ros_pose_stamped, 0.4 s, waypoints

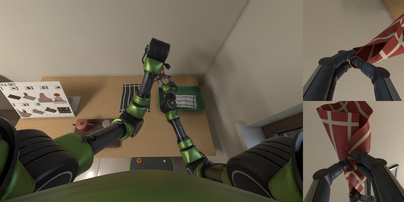R 629 -50 1047, 90 44 -6, -44 90 0, 0, tips 0 -9 144, 12 1 146, -12 0 145. L 663 -42 1201, 86 -29 -42, -21 54 -81, 0, tips 0 1 143, 12 -3 146, -12 -1 147. Base. Camera 99 1 1655, 48 1 -88, 2 -100 0
right_pose: {position: {x: 0.6289, y: -0.0501, z: 1.0475}, orientation: {x: -0.165, y: 0.708, z: 0.156, w: 0.669}}
right_gripper: {position: 0.0000}
right_thumb: {thumb_x: 0.0000, thumb_y: -0.0088, thumb_z: 0.1442}
right_index: {index_x: 0.0115, index_y: 0.0010, index_z: 0.1461}
right_middle: {middle_x: -0.0115, middle_y: 0.0002, middle_z: 0.1448}
left_pose: {position: {x: 0.6628, y: -0.0419, z: 1.2015}, orientation: {x: -0.322, y: 0.777, z: -0.355, w: 0.407}}
left_gripper: {position: 0.0000}
left_thumb: {thumb_x: 0.0000, thumb_y: 0.0015, thumb_z: 0.1433}
left_index: {index_x: 0.0115, index_y: -0.0031, index_z: 0.1462}
left_middle: {middle_x: -0.0115, middle_y: -0.0014, middle_z: 0.1470}
base: {forward: 0.0000, left: 0.0000, turn_left: 0.000}

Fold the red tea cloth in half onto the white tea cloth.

right_pose: {position: {x: 0.6242, y: -0.0568, z: 1.0433}, orientation: {x: -0.157, y: 0.716, z: 0.146, w: 0.664}}
right_thumb: {thumb_x: 0.0000, thumb_y: 0.0196, thumb_z: 0.1264}
right_index: {index_x: 0.0115, index_y: -0.0214, index_z: 0.1320}
right_middle: {middle_x: -0.0115, middle_y: -0.0195, middle_z: 0.1324}
left_pose: {position: {x: 0.6648, y: -0.0409, z: 1.1944}, orientation: {x: -0.442, y: 0.692, z: -0.444, w: 0.359}}
left_thumb: {thumb_x: 0.0000, thumb_y: -0.0248, thumb_z: 0.1248}
left_index: {index_x: 0.0115, index_y: 0.0197, index_z: 0.1323}
left_middle: {middle_x: -0.0115, middle_y: 0.0231, middle_z: 0.1315}
base: {forward: -0.0001, left: 0.0002, turn_left: 0.000}
